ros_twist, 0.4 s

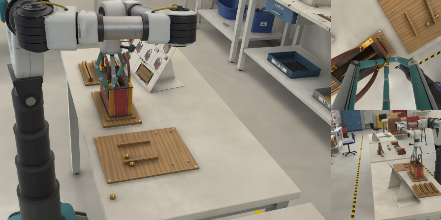R 317 39 158, 0 0 -100, -95 -32 0, 12, tips 0 -12 198, 12 2 199, -11 8 199. Base. Camera -138 -1256 909, 41 75 -53, 90 -43 8

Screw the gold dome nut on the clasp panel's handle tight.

twist: {linear: {x: 0.000, y: -0.001, z: -0.001}, angular: {x: 0.00, y: 0.00, z: -0.80}}
gripper: {position: 0.014}
thumb: {thumb_x: 0.000, thumb_y: -0.021, thumb_z: 0.006}
index: {index_x: 0.041, index_y: 0.005, index_z: 0.013}
middle: {middle_x: -0.028, middle_y: 0.021, middle_z: 0.011}
cmd_vel: {linear: {x: 0.000, y: 0.000}, angular: {z: 0.000}}
